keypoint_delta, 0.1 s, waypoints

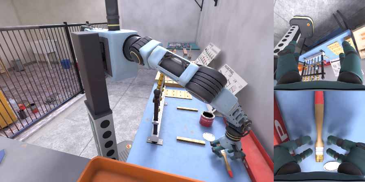R 421 615 434, 0 100 1, -97 0 25, 34, tips 19 -26 110, 19 25 110, -19 25 110, -19 -25 110. L -115 314 1281, 21 93 -31, 82 0 57, 112, tips 18 66 131, 19 -66 131, -19 -66 131, -19 66 131. Base. Camera 618, -1 47 88, 100 3 0

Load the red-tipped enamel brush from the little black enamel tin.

R500510501499500498499499498t500500500i500501500m500500500r500499500 L499500500t500500500i500500500m500500500r500500500 B500499500
